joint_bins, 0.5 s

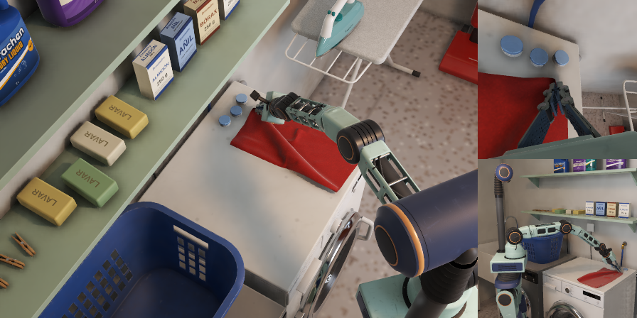R joints -13 78 6 49 -20 13 -39, 845 220 880, 64 16 -75, 74 -41 54, 2. Torso joints 458. Camera -382 515 2478, 55 -9 -83, -23 -97 -4

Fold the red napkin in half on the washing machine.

135 134 139 108 127 142 116 33 128
